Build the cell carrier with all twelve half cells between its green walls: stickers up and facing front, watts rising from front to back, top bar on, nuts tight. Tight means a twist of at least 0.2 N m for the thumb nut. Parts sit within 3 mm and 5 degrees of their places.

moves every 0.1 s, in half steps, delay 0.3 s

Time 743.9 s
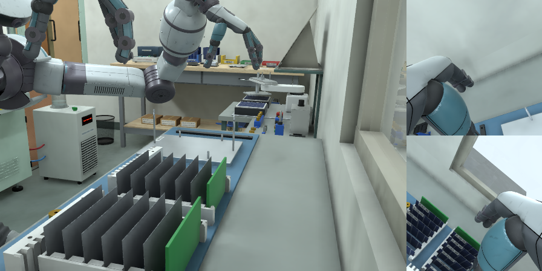C516 R448509391500600500600500491119t521487652i530630654m506630655e376541335 L519524525501600500400501509119t521513652i530370654m506370654e457551600

hold
B495501500
B482503499
B466506497
B455508496
B453508496
B462507498
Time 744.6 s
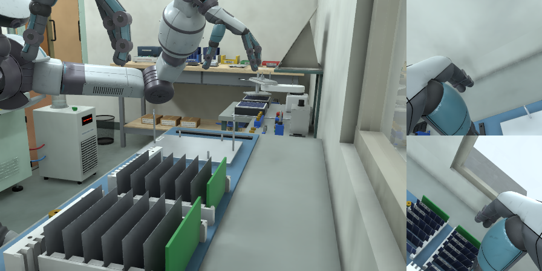C516 R446510392499600500600501491119t521487652i530630654m506630655e374541335 L517526526500600500400500509119t521513652i530370654m506370654e454551600

B479504499
hold
hold
hold
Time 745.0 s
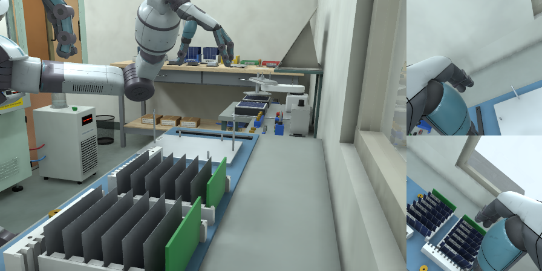C516 R425508396501600500599499490119t521486652i530630654m506630655e355541339 L496523529501600500401501510119t521514652i530370654m506370654e438551604

hold
hold
hold
hold
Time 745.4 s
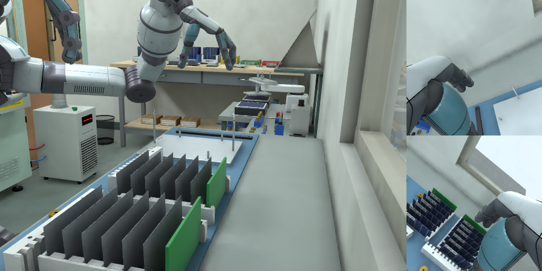C516 R428509395500600500600500490119t521486652i530630654m506630655e354541340 L499525528500600500400500510119t521514652i530370654m506370654e437552604

hold
hold
hold
R501506502500510500500t500502501i500498501m500498500e492496496
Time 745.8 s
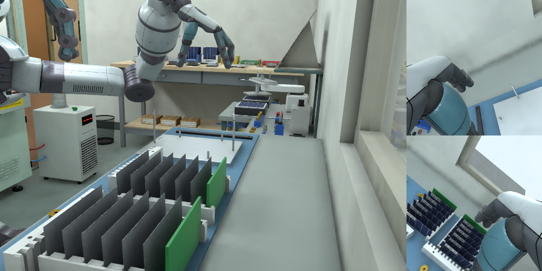C516 R427509395500600500600500490119t521486652i530630654m506630655e354541340 L498524529501600500400501510119t521514652i530370654m506370654e437551604

R503514503500522500500t500505501i500494501m500494500e485486495
R508524506500536500500t500508501i500492501m500491500e478472493
R509526507500544500500t500510501i500491500m500490500e471456491
R507528508500546500500t500510500i500491500m500490500e472448493
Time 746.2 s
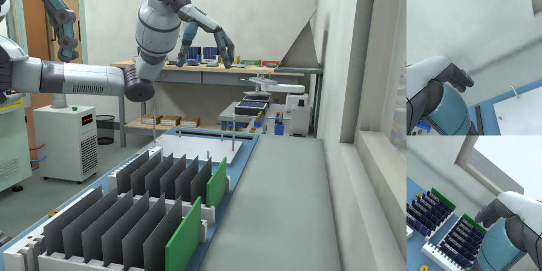C516 R427509395500600500599500488119t521487652i530629654m506630654e354540340 L498524529501600500400501510119t521514652i530370654m506370654e437551604

R505524509499540498500t500511500i500490500m500489500e477450495
R506520506499534498500t500511500i500490500m500489500e480454497 Le500498500
R506520504499530498500t500511500i500489500m500489500e480452498 Le500502500
R506520504500530500500t500511500i500489500m500489500e484450502
